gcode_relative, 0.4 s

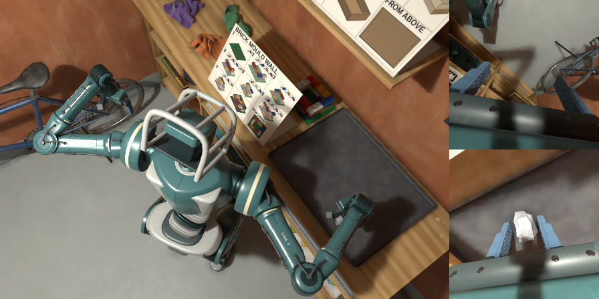R 124 -552 27, 1 0 -100, 71 70 1, 44. L 200 424 117, 0 0 -100, 0 100 0, 110. Base. Camera -330 -266 1320, 39 16 -91, 38 -92 0

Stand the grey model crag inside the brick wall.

T1 G91 G1 X0.0 Y0.0 Z0.0 A0.0 B0.0 C0.0 S18.2
